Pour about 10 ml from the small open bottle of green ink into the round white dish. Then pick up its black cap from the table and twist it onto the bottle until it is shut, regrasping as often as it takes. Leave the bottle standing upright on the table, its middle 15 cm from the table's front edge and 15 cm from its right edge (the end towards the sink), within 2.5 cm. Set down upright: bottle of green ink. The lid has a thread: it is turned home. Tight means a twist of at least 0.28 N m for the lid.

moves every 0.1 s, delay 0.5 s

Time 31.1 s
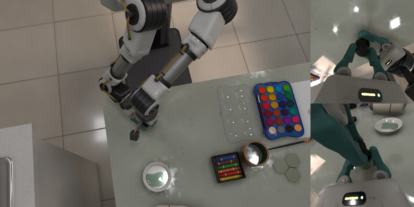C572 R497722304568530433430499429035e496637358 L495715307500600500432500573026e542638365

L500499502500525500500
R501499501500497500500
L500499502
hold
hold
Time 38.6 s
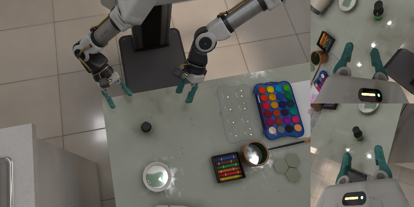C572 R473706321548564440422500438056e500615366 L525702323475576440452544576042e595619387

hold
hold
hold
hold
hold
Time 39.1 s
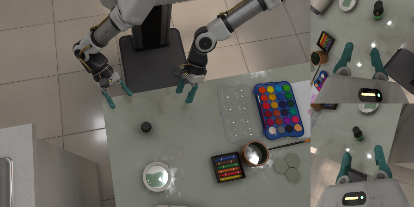C572 R473706321548564440422500438056e500615366 L525702323475576440452544576042e595619387

hold
hold
hold
hold
hold
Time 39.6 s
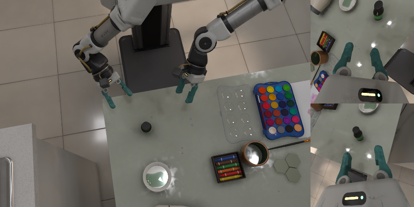C572 R473706321548564440422500438056e500615366 L525702323475576440452544576042e595619387

done
